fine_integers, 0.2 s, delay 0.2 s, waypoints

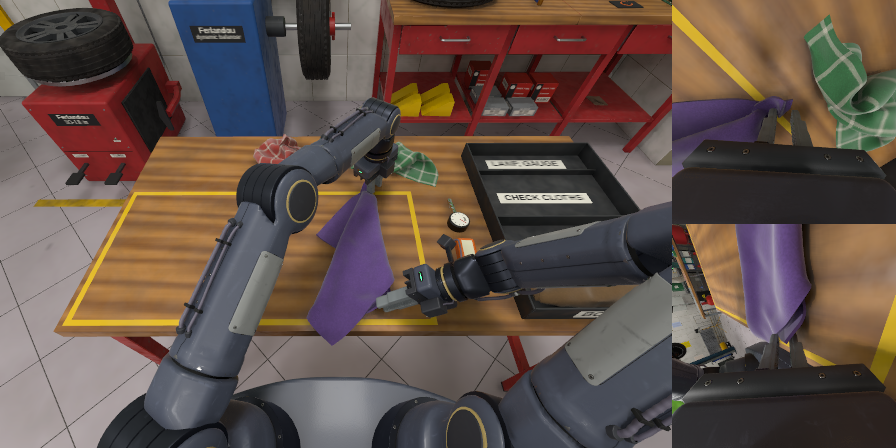R 303 -99 30, 0 76 -65, 0 -65 -76, 14. L 640 -102 21, 13 -6 -99, 70 -70 14, 19. Base. Head 0 52. Camera 48 -1 617, 61 0 -79, 0 -100 0
30304,-9922,3023,-22720,-79,32,1406,64036,-10189,2110,27962,11692,1457,1939,0,0,0,15,9091

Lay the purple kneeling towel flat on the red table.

30312,-14922,5023,-22729,-51,26,2306,64437,-10588,1710,27878,11645,1599,3030,48,21,4,24,9089
